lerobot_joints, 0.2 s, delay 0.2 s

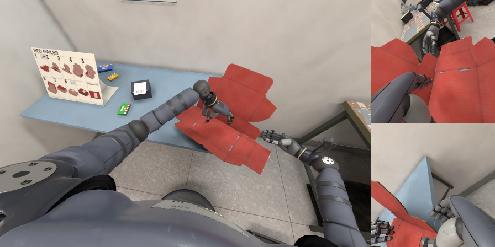R joints 1 36 6 81 104 -59 22, 518 -305 855, 10 99 -13, 91 -14 -38, 44, tips 15 17 125, 21 76 126, 4 77 125, -13 78 122, -27 79 110. L joints 47 10 -48 84 60 -77 -31, 526 -56 882, 0 -1 -100, -17 99 -1, 96, tips 15 12 123, 21 -106 124, 4 -107 125, -12 -107 121, -28 -105 102. Torso joints 706. Base. Camera 120 17 1406, 56 14 -82, 24 -97 0
{"right_j1.pos": 1.2, "right_j2.pos": 35.7, "right_j3.pos": 5.5, "right_j4.pos": 80.9, "right_j5.pos": 104.4, "right_j6.pos": -58.9, "right_j7.pos": 22.5, "right_grip.pos": 46, "right_thumb_x.pos": 15.3, "right_thumb_y.pos": 17.2, "right_thumb_z.pos": 124.5, "right_index_x.pos": 21.1, "right_index_y.pos": 76.4, "right_index_z.pos": 125.8, "right_middle_x.pos": 4.3, "right_middle_y.pos": 76.6, "right_middle_z.pos": 125.3, "right_ring_x.pos": -12.8, "right_ring_y.pos": 77.6, "right_ring_z.pos": 121.9, "right_little_x.pos": -27.3, "right_little_y.pos": 79.4, "right_little_z.pos": 109.6, "left_j1.pos": 46.5, "left_j2.pos": 9.8, "left_j3.pos": -47.9, "left_j4.pos": 83.8, "left_j5.pos": 60.1, "left_j6.pos": -76.8, "left_j7.pos": -30.8, "left_grip.pos": 100, "left_thumb_x.pos": 14.7, "left_thumb_y.pos": 12.2, "left_thumb_z.pos": 122.8, "left_index_x.pos": 21.2, "left_index_y.pos": -106.1, "left_index_z.pos": 124.0, "left_middle_x.pos": 4.2, "left_middle_y.pos": -107.0, "left_middle_z.pos": 125.1, "left_ring_x.pos": -12.5, "left_ring_y.pos": -107.0, "left_ring_z.pos": 121.3, "left_little_x.pos": -27.6, "left_little_y.pos": -104.6, "left_little_z.pos": 101.9, "t1.pos": 705.8, "forward.pos": 0.0, "left.pos": 0.0, "turn_left.pos": 0.0}

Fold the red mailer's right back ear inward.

{"right_j1.pos": 1.2, "right_j2.pos": 35.7, "right_j3.pos": 5.5, "right_j4.pos": 80.9, "right_j5.pos": 104.4, "right_j6.pos": -58.9, "right_j7.pos": 22.5, "right_grip.pos": 46, "right_thumb_x.pos": 15.4, "right_thumb_y.pos": 17.1, "right_thumb_z.pos": 124.5, "right_index_x.pos": 21.0, "right_index_y.pos": 75.8, "right_index_z.pos": 125.3, "right_middle_x.pos": 4.3, "right_middle_y.pos": 76.4, "right_middle_z.pos": 125.2, "right_ring_x.pos": -12.7, "right_ring_y.pos": 76.8, "right_ring_z.pos": 121.8, "right_little_x.pos": -27.3, "right_little_y.pos": 78.7, "right_little_z.pos": 109.4, "left_j1.pos": 51.3, "left_j2.pos": 7.5, "left_j3.pos": -47.4, "left_j4.pos": 71.8, "left_j5.pos": 69.5, "left_j6.pos": -79.7, "left_j7.pos": -49.5, "left_grip.pos": 100, "left_thumb_x.pos": 14.6, "left_thumb_y.pos": 12.4, "left_thumb_z.pos": 122.8, "left_index_x.pos": 21.2, "left_index_y.pos": -105.9, "left_index_z.pos": 124.1, "left_middle_x.pos": 4.2, "left_middle_y.pos": -106.8, "left_middle_z.pos": 125.1, "left_ring_x.pos": -12.5, "left_ring_y.pos": -106.8, "left_ring_z.pos": 121.3, "left_little_x.pos": -28.4, "left_little_y.pos": -104.4, "left_little_z.pos": 102.0, "t1.pos": 705.7, "forward.pos": 0.0, "left.pos": 0.0, "turn_left.pos": 0.0}
